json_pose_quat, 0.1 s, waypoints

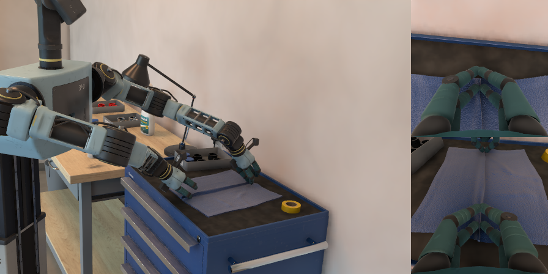R 388 289 29, 43 63 -64, 83 -56 0, 0, tips 19 -3 131, 19 6 133, -19 8 132, -19 -8 132. L 563 506 27, 36 43 -83, 77 -64 0, 0, tips 19 3 130, 19 -6 133, -19 -7 132, -19 8 132. Camera 852 -1250 707, -25 92 -29, 96 28 5
{"right": {"position": [0.388, 0.289, 0.029], "rotation": [0.198, -0.801, -0.423, -0.375], "gripper": 0.000, "thumb": [0.019, -0.003, 0.131], "index": [0.019, 0.006, 0.133], "middle": [-0.019, 0.008, 0.132], "ring": [-0.019, -0.008, 0.132]}, "left": {"position": [0.563, 0.506, 0.027], "rotation": [0.124, -0.866, -0.407, -0.264], "gripper": 0.000, "thumb": [0.019, 0.003, 0.130], "index": [0.019, -0.006, 0.133], "middle": [-0.019, -0.007, 0.132], "ring": [-0.019, 0.008, 0.132]}}

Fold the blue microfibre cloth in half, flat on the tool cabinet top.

{"right": {"position": [0.389, 0.289, 0.059], "rotation": [0.197, -0.802, -0.423, -0.373], "thumb": [0.019, 0.025, 0.110], "index": [0.019, -0.038, 0.094], "middle": [-0.019, -0.036, 0.095], "ring": [-0.019, 0.035, 0.095]}, "left": {"position": [0.560, 0.515, 0.057], "rotation": [0.126, -0.863, -0.410, -0.267], "thumb": [0.019, -0.026, 0.109], "index": [0.019, 0.039, 0.092], "middle": [-0.019, 0.037, 0.093], "ring": [-0.019, -0.037, 0.094]}}
